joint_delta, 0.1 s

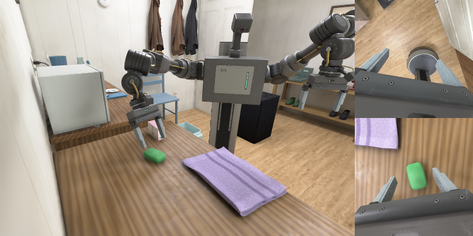R joints 106 29 -108 45 -69 35 -124, 724 -321 902, 25 40 -88, 85 -53 0, 83. L joints 138 28 -127 95 -76 40 149, 526 280 997, 0 0 -100, 0 -100 0, 110. Torso joints 558. Camera 1284 -142 1238, -91 -15 -40, -17 99 1

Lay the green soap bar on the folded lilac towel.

R491489480478510524474493 L499499499498500500499500
